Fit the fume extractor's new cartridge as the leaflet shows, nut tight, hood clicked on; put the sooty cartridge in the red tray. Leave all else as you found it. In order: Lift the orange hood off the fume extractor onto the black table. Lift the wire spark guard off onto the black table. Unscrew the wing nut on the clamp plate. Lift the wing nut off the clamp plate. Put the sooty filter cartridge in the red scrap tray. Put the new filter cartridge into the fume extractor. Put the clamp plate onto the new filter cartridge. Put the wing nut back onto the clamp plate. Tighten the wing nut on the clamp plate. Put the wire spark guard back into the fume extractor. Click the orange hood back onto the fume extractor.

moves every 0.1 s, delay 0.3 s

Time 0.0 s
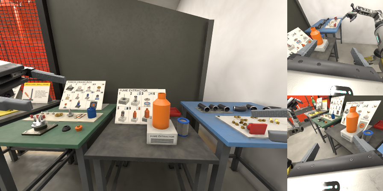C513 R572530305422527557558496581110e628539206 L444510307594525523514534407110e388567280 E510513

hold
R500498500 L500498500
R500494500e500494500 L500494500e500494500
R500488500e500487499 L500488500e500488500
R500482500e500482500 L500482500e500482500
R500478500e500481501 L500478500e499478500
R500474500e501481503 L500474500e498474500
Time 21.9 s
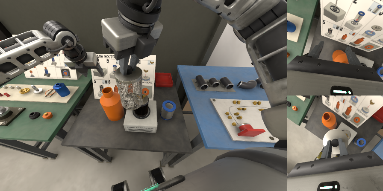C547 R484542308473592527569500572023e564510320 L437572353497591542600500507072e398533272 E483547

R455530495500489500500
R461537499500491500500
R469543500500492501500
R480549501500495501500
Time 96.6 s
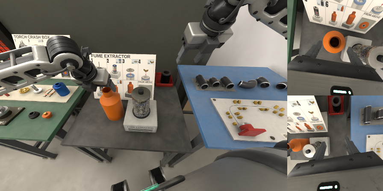C547 R541545337495591542599500512061e608522297 L456577330503591542600500492082e394535268 E483547

L500509504
L500506503
hold
hold
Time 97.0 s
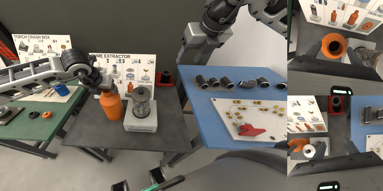C547 R541545337495591542599500512061e608522297 L456584334503591542600500492082e395538269 E483547

L500500500500500500460
L500500500500500500460
L500500500500500500460
L500500500500500500460
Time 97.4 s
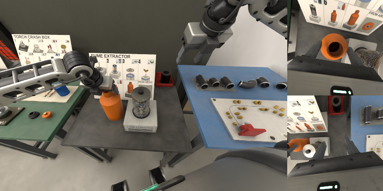C547 R541545337495591542599500512061e608522297 L456585334503591542600500492059e395539269 E483547

L500500500500500500490
L500500500500500500490
L500500500500500500490
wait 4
L500489500
L500477500
L500463500
L500455499
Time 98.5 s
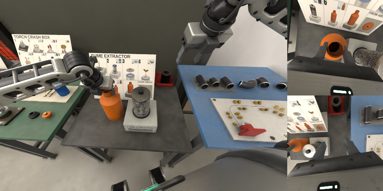C547 R541545337495591542599500512061e608522297 L456583334503591542600500492048e395538269 E483547

L500448500
L500446501
L501446500
L502446500
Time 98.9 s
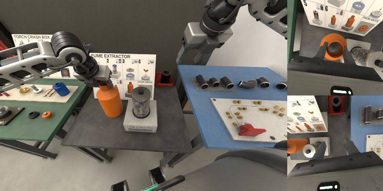C547 R541545337495591542599500512061e608522297 L456568334503591542600500492048e396530270 E483547

L506447499500501499500
L512448498500503499500
L521452495501505500500
L529456493501507501500
